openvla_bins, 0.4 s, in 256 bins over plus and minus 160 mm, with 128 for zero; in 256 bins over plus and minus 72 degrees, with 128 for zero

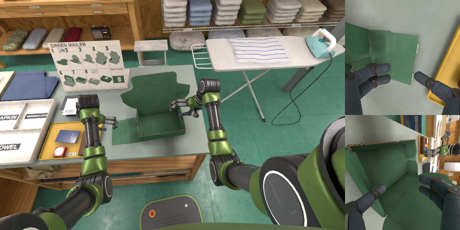R 18 -18 858, -82 33 47, -57 -41 -71, 66, tips 0 -42 141, 12 41 142, -12 41 143. L -336 72 881, 36 44 82, -92 33 22, 42, tips 0 30 130, 12 -30 131, -12 -29 130. Base. Camera 849, 0 -53 -85

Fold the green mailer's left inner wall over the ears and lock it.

128 136 140 128 128 128 132 128 128 128 128 128 128 128 128 128 129 129 129 128 128 128 85 128 128 128 128 128 128 128 128 128 128 128 128
